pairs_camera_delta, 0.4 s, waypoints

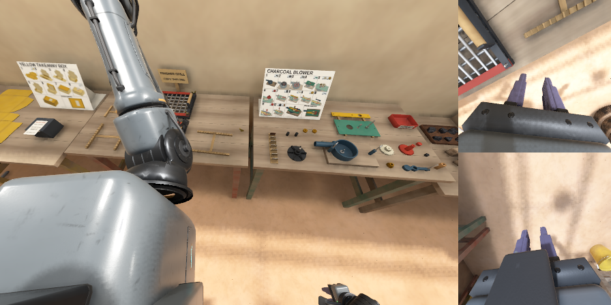R 404 583 623, 0 53 85, 9 84 -53, 24. L -249 -9 780, -1 53 85, 72 59 -36, 34. Base. Head 85 58. Camera 1608, 0 -53 -85

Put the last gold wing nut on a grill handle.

R: position x=+0 y=+0 z=+0 | L: position x=+73 y=-42 z=+31 rotation rx=+0.0 ry=-11.3 rz=-18.1
